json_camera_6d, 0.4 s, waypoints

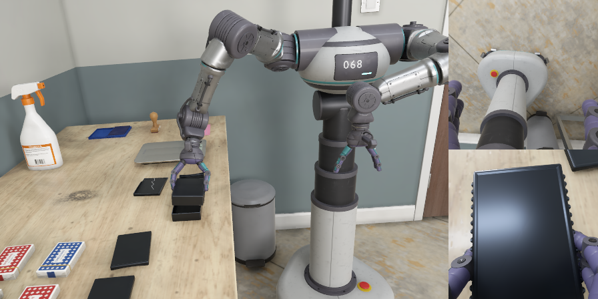R -80 87 824, -2 96 -29, -100 -3 -1, 63, tips 0 -37 96, 8 38 97, -8 38 97. L 318 43 840, 7 93 37, -100 7 1, 83, tips 0 50 96, 8 -49 97, -8 -49 97. Camera 430, -7 -93 -37
{"right": {"position": [-0.080, 0.087, 0.824], "rotation": [0.017, -0.289, -0.957, -1.000, -0.025, -0.010], "gripper": 0.063, "thumb": [0.000, -0.037, 0.096], "index": [0.008, 0.038, 0.097], "middle": [-0.008, 0.038, 0.097]}, "left": {"position": [0.318, 0.043, 0.840], "rotation": [0.016, 0.370, -0.929, -0.998, 0.070, 0.011], "gripper": 0.083, "thumb": [0.000, 0.050, 0.096], "index": [0.008, -0.049, 0.097], "middle": [-0.008, -0.049, 0.097]}}

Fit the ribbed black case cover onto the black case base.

{"right": {"position": [-0.081, 0.097, 0.828], "rotation": [0.013, -0.299, -0.954, -0.999, -0.033, -0.003], "gripper": 0.048, "thumb": [0.000, 0.005, 0.082], "index": [0.008, 0.000, 0.089], "middle": [-0.008, 0.000, 0.089]}, "left": {"position": [0.318, 0.043, 0.840], "rotation": [0.016, 0.370, -0.929, -0.998, 0.070, 0.011], "gripper": 0.083, "thumb": [0.000, 0.050, 0.096], "index": [0.008, -0.049, 0.097], "middle": [-0.008, -0.049, 0.097]}}
